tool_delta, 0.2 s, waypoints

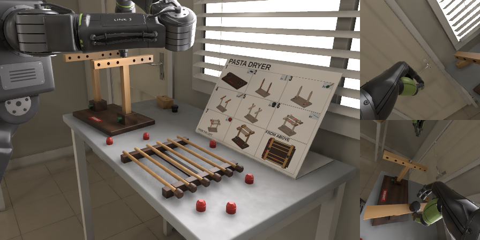R -203 88 1075, 0 100 0, -24 0 97, 45, tips 15 18 124, 24 76 125, 6 78 125, -10 40 58, -22 40 53. L -477 64 1410, 36 91 21, -79 42 -45, 0, tips 14 -45 124, 17 -53 125, 6 -45 63, -10 -43 56, -22 -42 51. Base. Camera 401, 0 33 95, 100 0 0

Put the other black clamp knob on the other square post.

R480514471500500505504t500498500i500502500m501500500r500499505l500499504 L500500500t503478490i504522489m500500500r500500500l501501500 B500500500
